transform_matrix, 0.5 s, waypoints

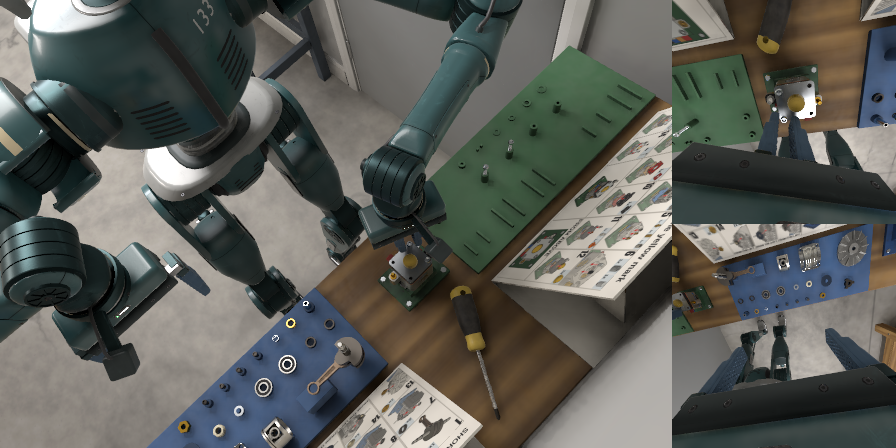R 348 -229 298, 0 0 -100, 0 -100 0, 110. L 421 89 93, 0 0 -100, -38 -92 0, 15. Base. Camera 692 -94 888, -42 14 -89, 66 72 -20
right matrix: 1.000 -0.001 0.000 0.348 -0.001 -1.000 0.001 -0.229 0.000 -0.001 -1.000 0.298; gripper: 0.110
left matrix: 0.924 -0.382 0.001 0.421 -0.382 -0.924 0.002 0.089 0.000 -0.002 -1.000 0.093; gripper: 0.015
base: 0.000 0.000 0.000

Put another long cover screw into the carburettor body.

left matrix: 0.924 -0.382 0.002 0.419 -0.382 -0.924 0.002 0.114 0.002 -0.003 -1.000 0.109
